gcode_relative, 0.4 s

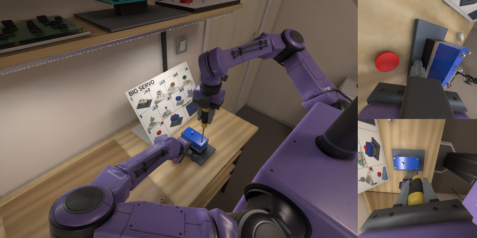R 380 10 1107, 0 0 -100, -94 -33 0, 30. L 418 46 889, 7 -63 -77, 8 -77 64, 0. Base. Camera 108 388 1523, 54 -49 -68, -67 -75 1

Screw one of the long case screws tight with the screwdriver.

T1 G91 G1 X0.6 Y0.0 Z0.5 A0.0 B0.0 C49.0 S20.4
